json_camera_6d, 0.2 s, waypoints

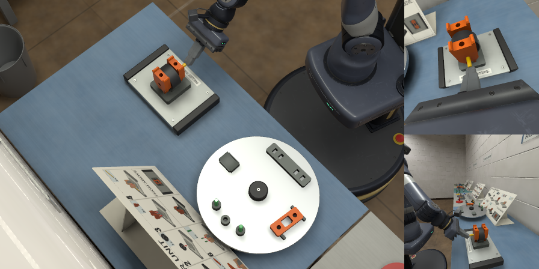R -35 -208 1662, -51 72 47, -66 -68 31, 0. Base. Camera 1482, -2 -40 -92
{"arm": {"position": [-0.035, -0.208, 1.662], "rotation": [-0.545, 0.153, -0.825, -0.663, -0.681, 0.311], "gripper": 0.000}, "base": [0.000, 0.000, 0.000]}

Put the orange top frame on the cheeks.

{"arm": {"position": [-0.047, -0.197, 1.659], "rotation": [-0.554, 0.154, -0.818, -0.657, -0.684, 0.316], "gripper": 0.000}, "base": [0.000, -0.001, 0.000]}
